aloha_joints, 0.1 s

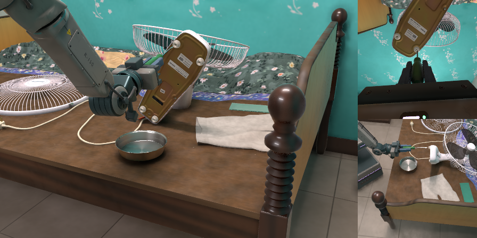R joints -3 36 20 113 -32 -65 2, 653 309 754, 68 72 14, -72 69 -8, 23. Torso joints 157. Camera 390 -649 1007, 30 87 -39, 94 -33 -2
[-0.049, 0.630, 0.343, 1.975, -0.561, -1.127, 0.035, 0.21, 0.157]

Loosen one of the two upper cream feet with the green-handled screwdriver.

[0.064, 0.656, 0.490, 1.976, -0.572, -1.080, 0.513, 0.00, 0.157]
